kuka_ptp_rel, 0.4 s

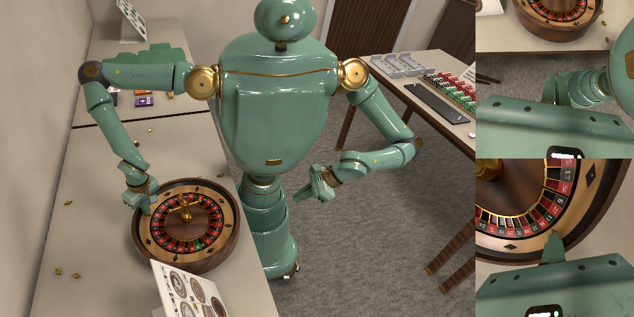R joints 26 100 -61 125 90 -62 2, 255 -455 917, 0 0 -100, 75 -66 0, 0. L joints 43 44 -59 128 98 -79 -7, 310 44 987, -9 -65 -75, -99 15 0, 4. Torso joints 394. Base. Camera 913 -245 1754, -72 11 -68, 12 99 3

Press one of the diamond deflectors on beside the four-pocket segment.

R: PTP_REL {A1 0.06, A2 -0.29, A3 0.25, A4 -0.31, A5 0.31, A6 -0.42, A7 -0.09}
R: GRIP(19.0)
L: PTP_REL {A1 -0.03, A2 -0.01, A3 0.00, A4 -0.04, A5 -0.01, A6 0.02, A7 -0.05}
L: GRIP(7.2)
